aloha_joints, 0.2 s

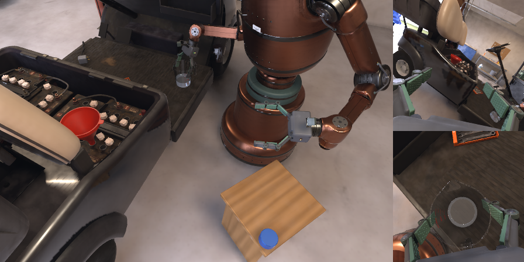R joints -7 -4 37 103 -152 71 -55, 409 -391 106, 41 9 -91, 21 -98 0, 126. L joints -29 20 26 112 -56 53 -81, 404 402 439, 86 -50 -9, -47 -85 25, 138. Torso joints 230. Camera 801 853 1091, -23 -59 -78, -93 36 0
[-0.513, 0.353, 0.458, 1.948, -0.974, 0.931, -1.413, 1.00, -0.122, -0.069, 0.645, 1.792, -2.652, 1.247, -0.965, 0.91, 0.230]

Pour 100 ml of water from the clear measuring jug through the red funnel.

[-0.512, 0.354, 0.459, 1.947, -0.974, 0.931, -1.413, 1.00, -0.122, -0.069, 0.645, 1.792, -2.651, 1.248, -0.965, 0.72, 0.230]
